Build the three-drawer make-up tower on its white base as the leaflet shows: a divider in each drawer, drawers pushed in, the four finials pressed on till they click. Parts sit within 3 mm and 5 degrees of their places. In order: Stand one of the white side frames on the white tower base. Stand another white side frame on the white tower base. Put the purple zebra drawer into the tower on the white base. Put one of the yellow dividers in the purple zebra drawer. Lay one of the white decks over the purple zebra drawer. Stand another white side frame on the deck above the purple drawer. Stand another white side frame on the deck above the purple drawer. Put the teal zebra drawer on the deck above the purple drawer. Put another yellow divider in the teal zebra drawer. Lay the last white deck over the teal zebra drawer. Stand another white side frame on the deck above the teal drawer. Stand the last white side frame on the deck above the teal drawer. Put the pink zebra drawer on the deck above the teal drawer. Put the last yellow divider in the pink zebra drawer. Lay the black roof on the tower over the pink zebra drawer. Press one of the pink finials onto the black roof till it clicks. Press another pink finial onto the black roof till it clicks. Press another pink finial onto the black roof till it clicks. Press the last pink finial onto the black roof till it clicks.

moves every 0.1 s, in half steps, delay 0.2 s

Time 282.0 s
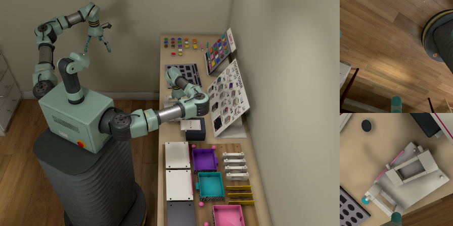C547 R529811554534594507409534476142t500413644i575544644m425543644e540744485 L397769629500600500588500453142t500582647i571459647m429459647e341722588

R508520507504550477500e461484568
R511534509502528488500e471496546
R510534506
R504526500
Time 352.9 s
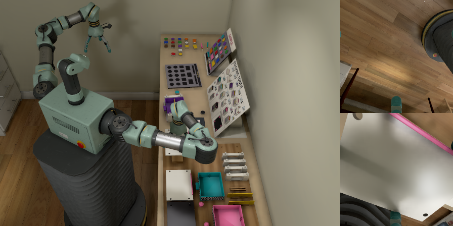C547 R518815489500600500504500400142t500419646i571540646m429539646e543746423 L397769630500600500588500453142t500582647i571459647m429459647e341722588

hold
R498498503
R496498528
R493496556500498500500
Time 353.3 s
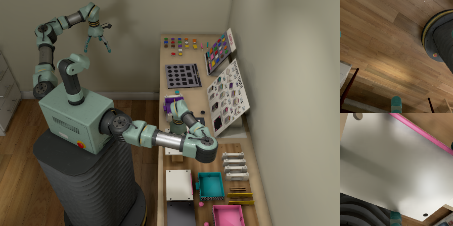C547 R518815489500600500504500400142t500419646i571540646m428540646e543746423 L397769629500600500588500453142t500582647i571459647m429459647e341722588

R491496592500496500500e522472614
R489496616500494500500
R487496631500494500500
R486494637500494500500
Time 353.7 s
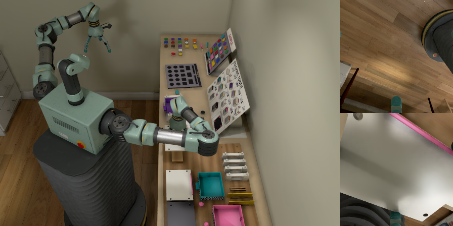C547 R518815497500600500505500400142t500419646i571540646m428540646e545744433 L397769629500600500588500453142t500582647i571459647m429459647e341722588

R485494639500494500500
R486494637500494500500
R484494636500494500500i485494505m517496505
R486496637503494499500
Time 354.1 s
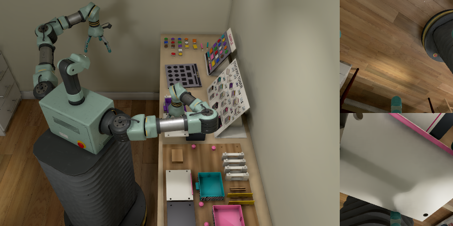C547 R516815521499600499509499400142t500419646i571540646m428540646e546740460 L397769630500600500588500453142t500582647i571459647m429459647e341722588

R486498633503494499500
R487500624503494499500
R491512596
R493522565
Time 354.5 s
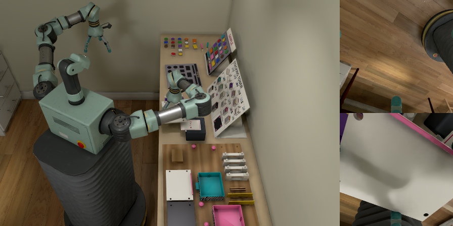C547 R513815546499600499512499401142t500419646i571540646m429540647e541739483 L397769629500600500588500453142t500582647i571459647m429459647e341722588

R496520530500498500500
hold
hold
R499498497503500499500
